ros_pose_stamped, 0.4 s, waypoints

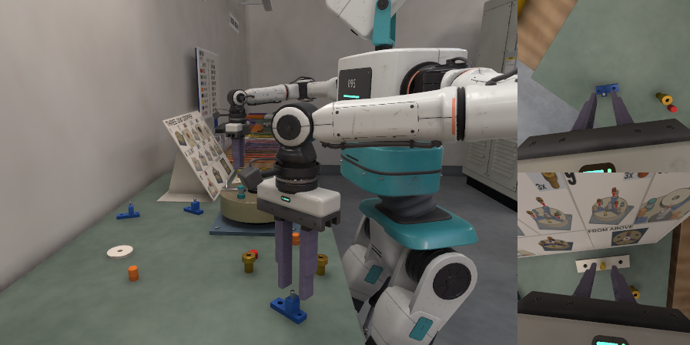R 404 -463 883, 0 0 -100, -47 -88 0, 35. L 384 384 876, 0 0 -100, 58 -82 0, 34. Base. Camera 509 881 1192, -13 -96 -24, -99 14 -1
right_pose: {position: {x: 0.4045, y: -0.4632, z: 0.8829}, orientation: {x: 0.971, y: -0.240, z: 0.000, w: 0.001}}
right_gripper: {position: 0.0355}
left_pose: {position: {x: 0.3845, y: 0.3836, z: 0.8758}, orientation: {x: 0.953, y: 0.303, z: -0.001, w: 0.002}}
left_gripper: {position: 0.0338}
base: {forward: 0.0000, left: 0.0000, turn_left: 0.000}

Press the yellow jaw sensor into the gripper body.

right_pose: {position: {x: 0.4052, y: -0.4609, z: 0.8596}, orientation: {x: 0.971, y: -0.240, z: 0.000, w: 0.001}}
